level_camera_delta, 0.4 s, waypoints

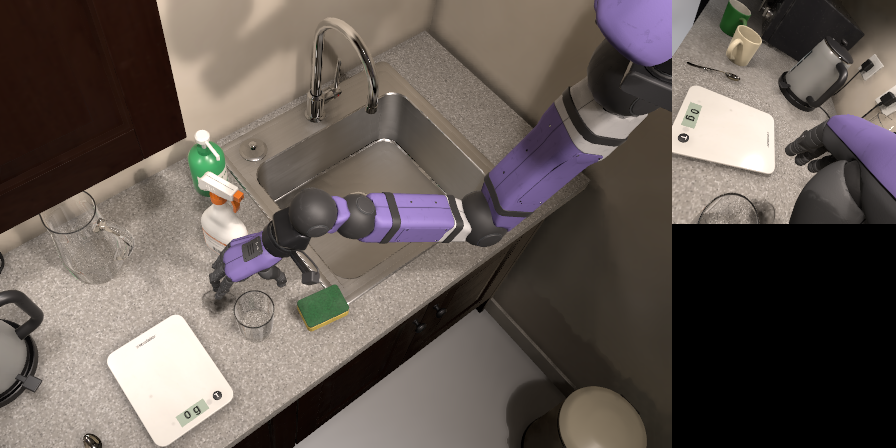R -90 1068 484, 0 100 0, -98 0 -20, 93, tips 15 -10 122, 21 103 119, 4 105 123, -13 105 119, -28 102 98. Base. Camera 2180, 5 86 50, 100 -6 0

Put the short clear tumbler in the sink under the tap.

R500596501 B500500500
